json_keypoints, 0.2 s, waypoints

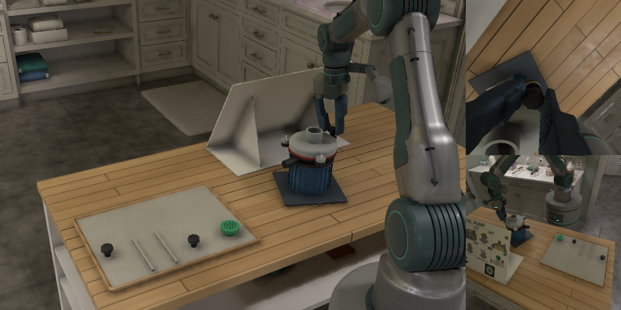R 576 -184 165, -12 -7 -99, -84 -52 14, 25. Camera -511 624 805, 80 -37 -48, -41 -91 2
{"arm": {"points": [590.8, -175.5, 284.2, 595.1, -172.6, 162.2, 557.4, -195.8, 168.5]}}

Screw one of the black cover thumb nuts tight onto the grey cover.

{"arm": {"points": [592.4, -178.3, 284.8, 590.5, -178.0, 163.8, 560.1, -178.0, 168.2]}}
